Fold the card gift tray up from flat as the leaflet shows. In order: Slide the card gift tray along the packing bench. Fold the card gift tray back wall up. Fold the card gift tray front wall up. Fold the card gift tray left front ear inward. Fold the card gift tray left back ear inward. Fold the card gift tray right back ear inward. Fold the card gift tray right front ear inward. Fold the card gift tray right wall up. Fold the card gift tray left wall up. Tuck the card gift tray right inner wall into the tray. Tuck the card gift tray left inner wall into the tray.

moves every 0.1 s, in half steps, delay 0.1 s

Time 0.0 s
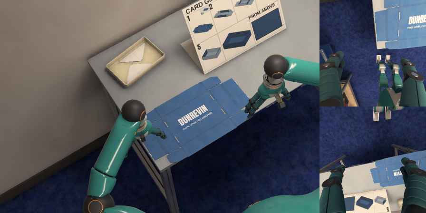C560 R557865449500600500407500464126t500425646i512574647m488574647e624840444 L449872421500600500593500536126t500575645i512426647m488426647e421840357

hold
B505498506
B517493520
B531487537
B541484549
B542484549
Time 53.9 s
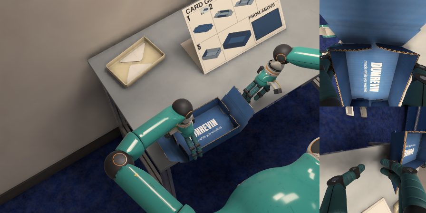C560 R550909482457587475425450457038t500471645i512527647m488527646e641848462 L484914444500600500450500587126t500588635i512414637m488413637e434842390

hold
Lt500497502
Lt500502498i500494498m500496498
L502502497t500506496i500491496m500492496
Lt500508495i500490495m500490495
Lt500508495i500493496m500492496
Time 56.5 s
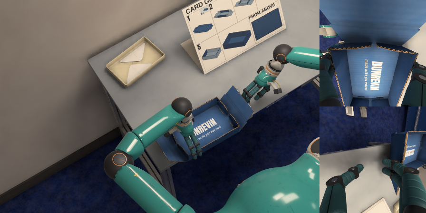C560 R550909482457587475425450457043t500470646i512530647m488529646e641848462 L483912444500600500450500587126t500588636i512413638m488413638e434841389

Lt500493504i500505503m500506504
Lt500493504i500506503m500507503
Lt500492504i500507503m500508503
Lt500492504i500507504m500508504
Lt500492504i500507503
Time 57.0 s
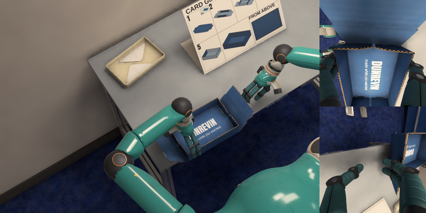C560 R550909482457587475425450457043t500470646i512530647m488529646e641848462 L483912444500600500450500587126t500583640i512419641m488418641e434841389

Lt500491505i500507504m500508504
Lt500489505i500509504m500510504
Lt500488506i500510505m500511505
Lt500490504m500509504
Lt500495503i500506503m500505503
Lt500499501i500504502m500502502
Lt500501500i500502501m500501501
hold
L499508502i500501500m500501500
L500512500t500499500i500499499m500500499
L500514500t500501499i500498499m500498499
L500512500t500502498i500497498m500498498
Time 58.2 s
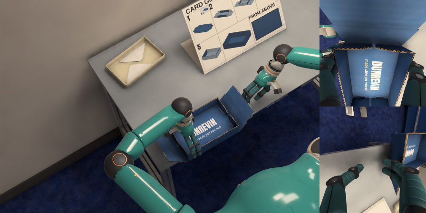C560 R550909482457587475425450457043t500470646i512530647m488529646e641848462 L483913444500600500450500587126t500586639i512417640m488417640e434841389

hold
hold
hold
Lt500503499i500497499m500497499
Lt500498501i500501501m500501501
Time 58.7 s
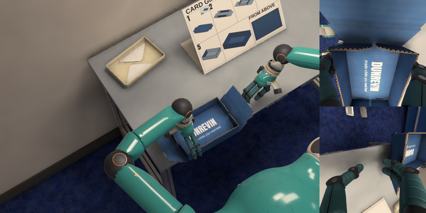C560 R550909482457587475425450457043t500470646i512530647m488529646e641848462 L483914444500600500450500587126t500589636i512413638m488414638e434842390

Lt500497502
Lt500495503i500505502m500504502
R490496496 Li500504502m500504502
R470486491 L501504498
R456476484
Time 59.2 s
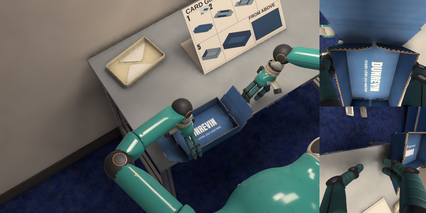C560 R549909482457587475425450457043t500470646i512530647m488529646e640848462 L483914444500600500450500587126t500590636i512414638m488413638e434842390

R452472479 L500504496m500502501
R448476474
R444486469 Li500501501m500501501
R444496469
R454500476
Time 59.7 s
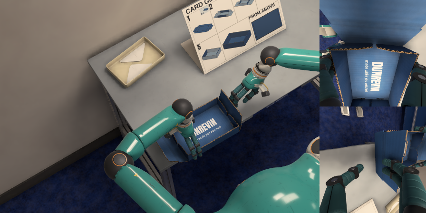C560 R536903475457587475425450457043t500470646i512529646m488529646e632851467 L483914444500600500450500587126t500590636i512414638m488414638e434842389

R465502480e474502512
R467508481502500497500m500502501 Li500502501
R468516483505500492500i500503501m500504501
R473526483506500490500i500504501 Lt500498502
R478532486507498485500 Lt500498501i500501500
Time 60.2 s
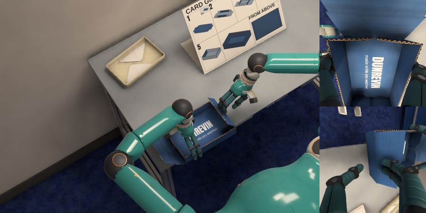C560 R526904470459588477423453456041t500470646i512527646m488528646e623853471 L483914444500600500450500587126t500589636i512413638m488413638e434842389

R486532489511498479500i500505502m500505502 Lt500499501m500501500
R493532493516500470500i500505502m500502501 Li500499500m500499500
R499528497519500467500m500499500 Lt500498501i500500501m500500501
R503526502517500468500 Lt500496502i500502501m500502501
R510526506515500472500i500499500m500497499 Lt500498501i500502501m500502501
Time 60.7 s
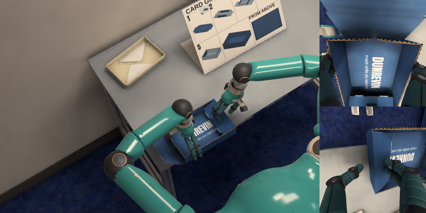C560 R523911468477597487417474451046t500470646i512533647m488532647e610854475 L483914444500600500450499587126t500590635i512412638m488412638e434842389

R514524509515502476500
R514518511512502481500i500497499m500496499 Lt500498502
R512514510507500485500i500496499m500495500 Lt500496503i500503502m500503502
R512510507m500494500
Ri500495499m500493500 Lt500497502i500502501m500501501
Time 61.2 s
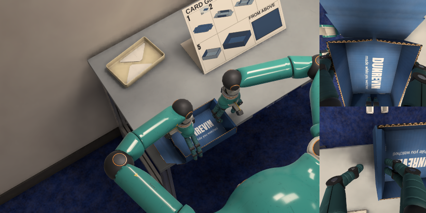C560 R524914469495600498414494450047t500470646i512534647m488533646e602853476 L484914444500600500450499587126t500590636i512413638m488413638e434842390

Ri500494499m500492499 Lt500498501i500501500
Ri500493499m500491499 Lt500499501
R507510504t500505500i500499500m500498500 Li500500501m500501500
R503512502i500501500m500501500 Lt500499501i500500501
R500512500t500505500m500501500 Lt500499501m500500499
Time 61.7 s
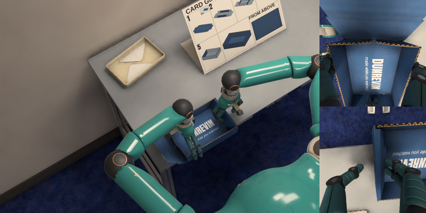C560 R525915469495600498414495450045t500471646i512533646m488532646e602853476 L484914444500600500450500587126t500591635i512413638m488412638e434842390

R496510500t500505500 Lm500499500
R494506498t500505500m500499500
R494504498t500505500m500499500 Lm500500501
R494502498t500505500
Rt500505500 Li500501500
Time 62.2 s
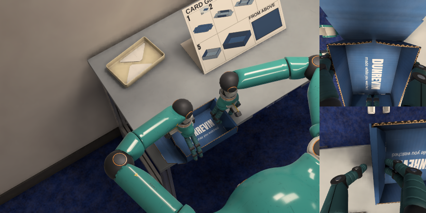C560 R523916469496600498413496450038t500479646i512534646m488535647e600854477 L484914444500600500450500587126t500591635i512411638m488411637e434842390

Rt500505500 Lm500501500
Rt500505500 Lt500499500
Rt500505500
R500504500t500505500
Rt500505500
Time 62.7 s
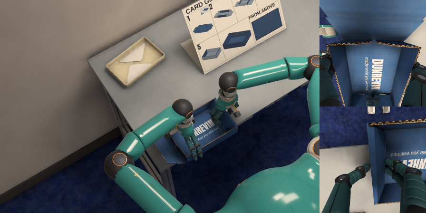C560 R523916469497600498414496450031t500486646i512534646m488535647e599854477 L484914444500600500450500587126t500591635i512412637m488411637e434842389

Rt500501500 Lt500496502i500503502m500502501
Rt500510496i500491499m500491499 Lt500494504i500505503m500504502
R500504500t500521488i500481496m500480496
Rt500531479i500472492m500472492
Rt500528481i500476493 Lm500502501
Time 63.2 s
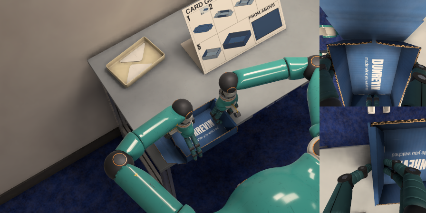C560 R523917469497600498413496450021t500492644i512530646m488530646e599855477 L483914444500600500450500587126t500589636i512413638m488413638e434842389

Rt500529481i500476492m500475492 Lt500497502m500501501
R496500500i500479493m500478493 Lt500498501i500502501m500500501
Rt500526483i500482494m500481494 Lt500499501i500501501m500499500
Rt500523486i500483495
Lt500500501
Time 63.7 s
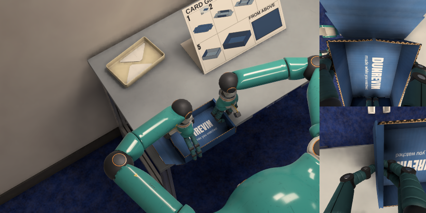C560 R523917469497600498413496450003t500500641i512520644m488520644e599855477 L483914444500600500450500587126t500589636i512413638m488412638e434842389

Rm500481493 Lt500499500i500501500
Ri500481493
Rt500514491i500488496m500488496 Lt500499500
R498496499t500502499i500498500m500498500
R498484499t500499500i500501500m500501500 Lt500498501i500501501
R499460497t500498500i500502500m500502500 Lt500497503i500502502m500502501
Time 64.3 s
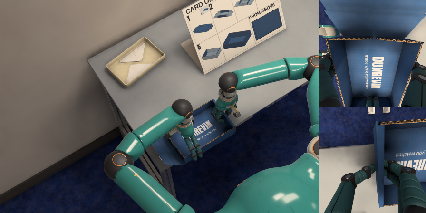C560 R523917469497600498413496450004t500500642i512521645m488522645e599855477 L483914444500600500450500587126t500590635i512413638m488412638e434842389

R501442498t500497500i500503500m500503500e500464500 Lt500495503i500503502
R503440502501500498500t500491500i500506500m500506500 Lt500496503m500503502
R508450505t500473502i500514501m500513501 Lt500497501i500502501m500501500
R518466513502496497500i500511501m500510501 Lt500499501
R524484515503496495500t500483502i500505501m500505501 Li500501501
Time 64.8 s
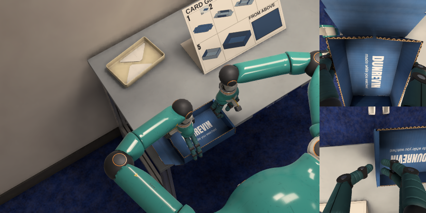C560 R524904469497600499413497450025t500487644i512529646m488529646e600848476 L483914444500600500450500587126t500589636i512413638m488413638e434842389

R514502509t500493501i500498501m500499501 Lm500499500
R503512502i500495500m500496500 Lt500499500i500501500
R500516500499500497500m500495500 Li500501500
R500516500t500499500m500497500
R500518500 L500502500t500499501
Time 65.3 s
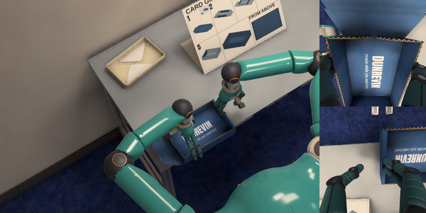C560 R527904471500600500414500448044t500470646i512531646m488531646e601847476 L483914444500600500450500587126t500590635i512413638m488412638e434842389

R502520501 Lt500497503i500502502m500503502
R503520502i500500501m500500501 Lt500495503i500503502m500504502
Lt500496503m500503501
Lt500497502i500501501m500501500
Ri500501502 Lt500498501m500499499
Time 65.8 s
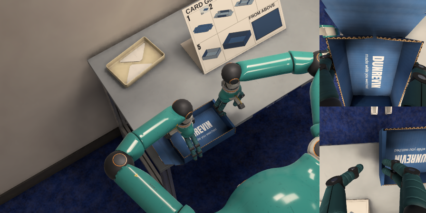C560 R526904471498600500415498448043t500469646i512529646m488529646e602848476 L484914444500600500450500587126t500590636i512413639m488414639e434842390

R502508501t500493500i500509502m500508502 Lt500498501i500501500
R498484499t500484500i500520502m500519502 Lt500499500i500501500m500501500
R480470490t500481500i500528500m500527500 Lt500501499i500500499m500499500
R445474475i500518499m500518499 Lt500503498i500498498m500498498
R420488459i500505499m500506499e413494499 L496492500t500504497i500496497m500496497
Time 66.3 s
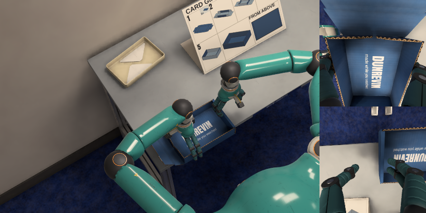C560 R525901470500600500414500448073t500456646i512547648m488546648e599847476 L484914444500600500450500587126t500590635i512412638m488413638e434842389

R412496456i500498500m500498500e404496494 L486468496500498500500t500507494i500491495m500492495
R415504458i500497500m500497500e414504491 L475446491t500509492i500487492m500487492
R431524466e431516490 L471436486501502498500
R451542476e451522491 L467438481500510500500
R477560488i500499500 L462454481500524500500
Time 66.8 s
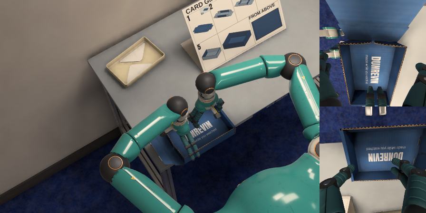C560 R504902459501600500414500448085t500449646i512551647m488551647e576847475 L479904442500600500450500587126t500600627i512401631m488401631e431837385

R495566497 L461470480500534500500
R502560501 L463478479498538499500
R501546498 L463478479497538501500
R501536498 L463478479499538502500
R500524500 L463480477500538500500
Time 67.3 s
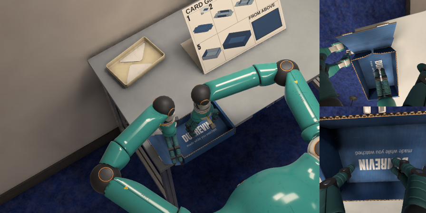C560 R501917458501600500414500448084t500449646i512551647m488551647e574856474 L469895436500600500478500597126t500601626i512400630m488400630e426833375

R502520501 L463480477500538500500
L467484481500532500500
L481492493
Ri500502500m500502500
hold
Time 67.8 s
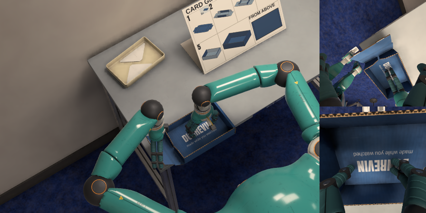C560 R500918458499600500414499448083t500448645i512549646m488549646e574856474 L461890431500600500506500600126t500601626i512400630m488400630e422833367

L501500503500500500500
Ri500502501
Rm500502501
Rm500503501 L499498502
Ri500503501
hold
Rt500500501
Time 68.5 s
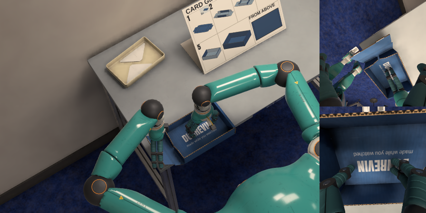C560 R501918458499600500414499448083t500449645i512549646m488549647e574856474 L461890431500600500506500600126t500601626i512400630m488400630e422832367

hold
L498502503500502500500t500498503i500503502m500503502
Rm500504500 L490504496504512498500t500489510i500512508m500512508
L482504491511524493500t500488510i500513508m500513508
Ri500504500 L475506487515530491500t500486510i500511507m500511507
L474508486515532491500t500487509i500510506m500509506
L475506487515532491500t500489508i500512508m500512508e482504442
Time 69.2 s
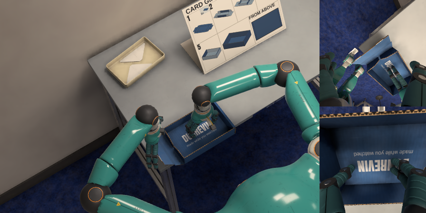C560 R501918458499600500414499448083t500449646i512550647m488550647e574856474 L458891429504600507521492598126t500589636i512412638m488412638e419834360

L475506487516532489500t500490506i500511507m500512507
Rt500499500 L475508487515530488500t500489504i500512505m500513505
L475508487514532490500t500490502i500513502m500513502
L474506488515532491500i500512501m500511501
L474508488515532491500i500511500m500512500
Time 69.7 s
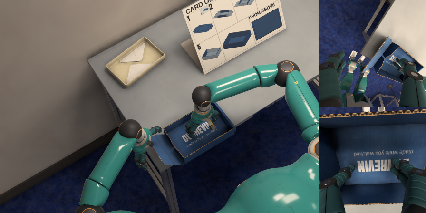C560 R501918458499600500414499448083t500449646i512550646m488550647e574856474 L452892426517597518547476585124t500572646i512430647m488430647e415836346

Rt500499500 L474508488515530491500t500497500i500511500m500511500
Rm500504501 L476508490515532491500t500491500i500511500m500511500
Ri500505501 L475506491516532489500t500490500i500511500m500511500
L475508491515532491500t500490500i500511500m500512500
Rm500505500 L476520490515530491500t500491500i500511500m500511500
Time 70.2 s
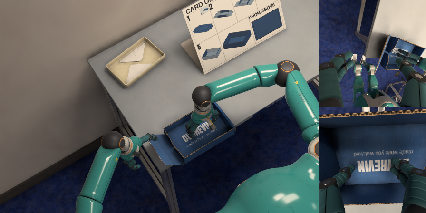C560 R501918458499600500414499448084t500449646i512550647m488550647e574856474 L446894422532591525566460563097t500561646i512448647m488448647e414839335

Ri500504500 L479534489513528491500t500492500i500511500m500512500
Rt500498500 L485554493509520494500t500491500i500512500m500512500
L494568501t500491500i500512500m500512500
L515558514t500490500i500505500m500505500e495518518
Rm500502500 L534536524500500500500t500490500i500505500m500505500e498510529
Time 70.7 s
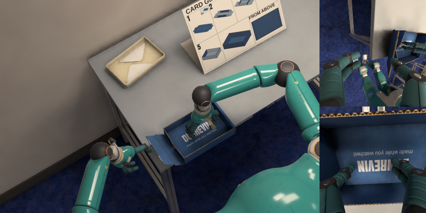C560 R501918458499600500414499448085t500449645i512550647m488552647e574856474 L442904420543587526574450545066t500548646i512465647m488466647e413843332

Rm500501500 L547506530t500490500i500504500
L549486531t500489500
L549476531t500493499i500507499m500507499
Rm500500499 L549474531t500483495i500515496m500515496
L554482534t500498500i500499500m500499500
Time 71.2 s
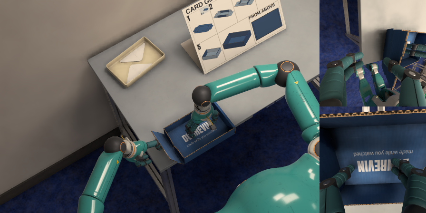C560 R501918458499600500414499448085t500448645i512550647m488552647e574856474 L454906427543587526574450545044t500532646i512472647m488472647e413845340

Rm500499500 L558492536
L551500532t500507503
Rm500498500 L538502526t500505501
Rm500499500 L533506523499500502500
Rm500499500 L533512523497500505500t500509502e509498539
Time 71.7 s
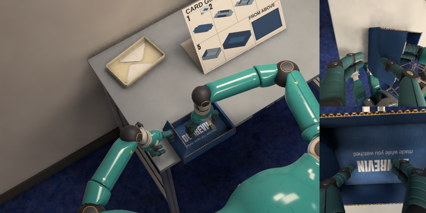C560 R500918458499600500414499448085t500448645i512550646m488551646e574856474 L467903435543587526574450545037t500525645i512471647m488471647e414846351

L532520520495500508500t500510502
Rt500500501 L527526517493500512500t500509502
Ri500505500 L517530511488500519500
L507528507485500524500t500503500
L504526505482500529500t500501500
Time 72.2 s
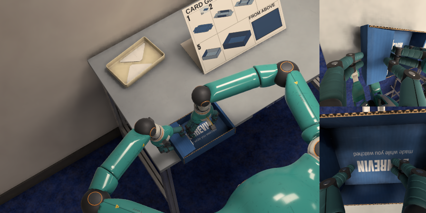C560 R500918458499600500414499448085t500448646i512550646m488551646e574856474 L474908439534592520579460547047t500535646i512471647m488471647e418846363

Ri500505501 L502524501483500532500t500499500
Rm500499501 L496522500484500530500t500498500
L490520496485500524500t500497499
Rt500500499 L487518494488500519500t500496499
L485514493490500515500
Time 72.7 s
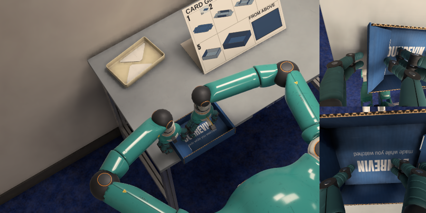C560 R501918458499600500414499448085t500449646i512550647m488551647e574856474 L473913439510599506585488551047t500534646i512471647m488471647e424844376

Rm500498500 L489510495494500510500t500496500
Lt500495500
Lt500494500
Rt500500501
Lt500495499
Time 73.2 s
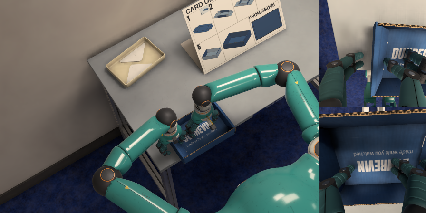C560 R501918458499600499414498448085t500449645i512550647m488551647e574857474 L472915438503600502586496551045t500533646i512471647m488471647e425844378

Rm500498500 Lt500495499
Lt500496499i500503500m500503500
L497504501t500498500i500505500m500505500
L497506501t500499500i500505500m500505500
L497508501i500505500m500505500
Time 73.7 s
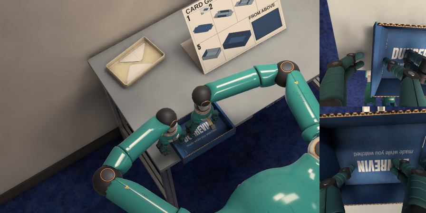C560 R501918458499600500414499448084t500449645i512551647m488550646e574856474 L472915438503600502586497551042t500532646i512473647m488473647e425844378

Li500505500m500505500
L498506499i500505500m500505500
L498506499i500505500m500505500
Rm500499501 Li500505500m500505500
Li500505500m500505500
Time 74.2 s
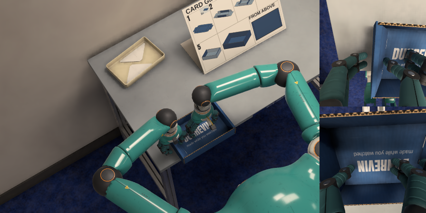C560 R501918458499600500414499448084t500449645i512550647m488550646e574856474 L472916438503600502586497551035t500532646i512480647m488481647e425844378

Li500505500m500505500
R502520501i500505500 Li500505500m500505500
Rm500500501 Li500505500m500505500
Rm500500501 L497506501i500505500m500505500
Rm500501500 Li500506500m500505500
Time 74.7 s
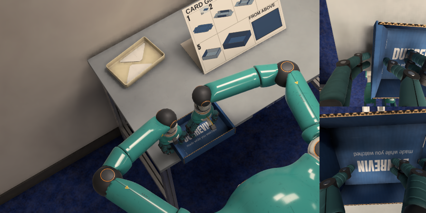C560 R501918458499600500414499448084t500449645i512550647m488550647e574857474 L472916438503600502586496551027t500532646i512488647m488488647e425844378

Li500506500m500505500
Ri500502500 Li500505500m500505500
Ri500501500 Lt500488497i500507496m500507496
L499504502t500474491i500516491m500516491
L499506502t500463484i500524485m500523486
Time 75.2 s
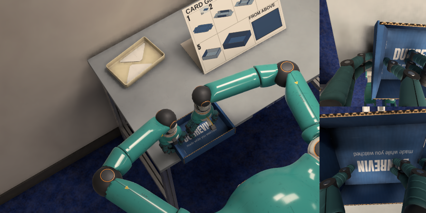C560 R501918458499600500414499448085t500448645i512553647m488549647e574856474 L471916437503600502586497551022t500532646i512493647m488493647e425844378

Ri500500499
Ri500499500 Li500525485m500524486
Lt500472487
Rt500501501m500503501 L502498504t500478490i500524487m500523487
Ri500499501
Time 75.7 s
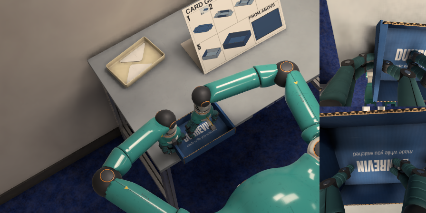C560 R500918458499600500414499448086t500448645i512552646m488549646e574856474 L471917437503600502586497552003t500518642i512498644m488498644e425845378

Rt500502501
Ri500498501m500504501
Ri500498500 Lt500479491i500520489m500519490
Rt500502500 L504496505t500491497i500509496m500508496
Ri500497500m500505500 L504492505t500501500i500499500m500499500
L503470507t500502500i500498500m500498500e503478499
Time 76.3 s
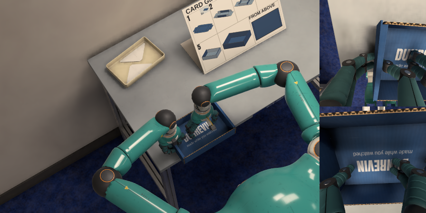C560 R500918458499600500414499448085t500448646i512551646m488549647e574856474 L471917437502600501586497552005t500520643i512498645m488498645e425844378

Rt500502500 L503444507t500503499i500498499m500498499
Rt500502500 L500434504t500504500i500498499m500498499
Ri500497501m500505501 L496442500500500500500t500512502i500483500m500482500
Ri500496501 L484458492498500503500t500513502i500474500m500473500
Rm500506501 L472480485495500504500t500509502i500479501m500479501
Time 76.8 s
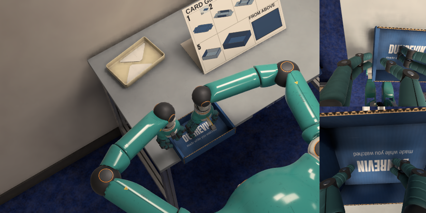C560 R501918458499600500414499448085t500448645i512552646m488549647e574856474 L470903437502600502586497551026t500528644i512486646m488486645e425838376

Rt500502500 L474500488496500502500t500502501i500489501m500490501
Ri500495500m500506500 L486512496t500498501m500498501
L497516501t500496500
L500516500
Rm500506500 L500516500
